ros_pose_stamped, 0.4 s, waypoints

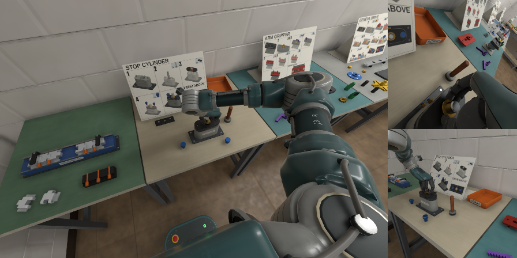R 511 -240 115, -1 0 -100, 32 -95 0, 25, tips 15 26 124, 24 66 125, 6 66 125, -10 43 56, -22 42 50. Base. Head -20 55. Camera 122 -29 671, 54 -19 -82, -34 -94 0
pose: {position: {x: 0.5106, y: -0.2401, z: 0.1149}, orientation: {x: -0.987, y: -0.160, z: 0.003, w: 0.001}}
gripper: {position: 0.0253}
thumb: {thumb_x: 0.0155, thumb_y: 0.0259, thumb_z: 0.1239}
index: {index_x: 0.0240, index_y: 0.0661, index_z: 0.1253}
middle: {middle_x: 0.0060, middle_y: 0.0663, middle_z: 0.1248}
ring: {ring_x: -0.0104, ring_y: 0.0429, ring_z: 0.0558}
little: {little_x: -0.0219, little_y: 0.0418, little_z: 0.0505}
base: {forward: 0.0000, left: 0.0000, turn_left: 0.000}
head: {pan: -0.350, tilt: 0.958}

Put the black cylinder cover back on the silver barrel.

pose: {position: {x: 0.5105, y: -0.2393, z: 0.1034}, orientation: {x: -0.987, y: -0.160, z: 0.003, w: 0.001}}
gripper: {position: 0.0107}
thumb: {thumb_x: 0.0181, thumb_y: 0.0492, thumb_z: 0.1167}
index: {index_x: 0.0218, index_y: 0.0538, index_z: 0.1219}
middle: {middle_x: 0.0058, middle_y: 0.0547, middle_z: 0.1202}
ring: {ring_x: -0.0106, ring_y: 0.0432, ring_z: 0.0556}
little: {little_x: -0.0215, little_y: 0.0417, little_z: 0.0504}
base: {forward: 0.0000, left: -0.0001, turn_left: 0.000}
